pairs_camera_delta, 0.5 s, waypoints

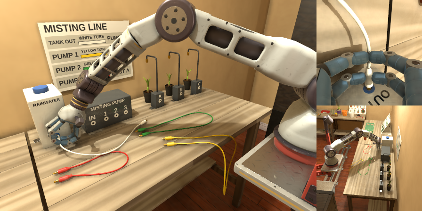R -370 136 687, -48 87 2, -63 -34 -70, 0, tips 18 -7 131, 18 6 132, -18 11 130, -18 -13 130. Base. Camera 443, -2 -91 -42

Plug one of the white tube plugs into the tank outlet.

position x=-7 y=-5 z=+8 rotation rx=+0.0 ry=-0.1 rz=+0.1 thumb thumb_x=+0 thumb_y=+21 thumb_z=-18 index index_x=+0 index_y=-31 index_z=-29 middle middle_x=+0 middle_y=-28 middle_z=-23 ring ring_x=+0 ring_y=+30 ring_z=-23 | base forward=+0 left=+0 turn_left=+0.0
